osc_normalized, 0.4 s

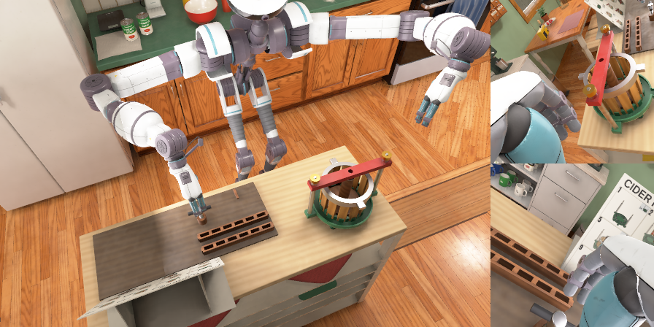R 642 -468 144, -1 1 -100, 100 -2 -1, 42, tips 21 26 153, 34 89 154, 9 90 154. L 756 365 358, 0 0 -100, -55 84 0, 45, tips 22 -25 153, 34 -90 155, 9 -91 155. Base. Camera 1396 -500 1252, -60 18 -78, 36 93 -6

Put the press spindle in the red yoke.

[0.000, 0.003, -0.011, -0.004, -0.006, 0.000, 0.29, 0.000, 0.000, 0.000, 0.000, 0.000, 0.000, 0.000, 0.000, 0.000, 0.000, 0.000, 0.000, 0.000, 0.000, 0.000, 0.25, 0.000, 0.000, 0.000, 0.000, 0.000, 0.000, 0.000, 0.000, 0.000, 0.000, 0.000, 0.000]
